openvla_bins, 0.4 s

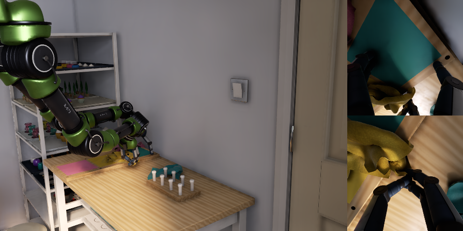R -205 229 1672, 10 89 45, 98 -2 -20, 0, tips 0 6 140, 12 9 150, -12 -7 142. L -184 192 1833, 3 98 22, 97 3 -25, 125, tips 0 70 145, 12 -71 145, -12 -72 145. Base. Camera 1383, -3 -98 -21

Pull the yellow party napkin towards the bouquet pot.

128 128 128 128 128 128 0 128 128 128 128 128 128 128 128 128 128 128 128 128 128 128 221 128 128 128 128 128 128 128 128 128 128 128 128
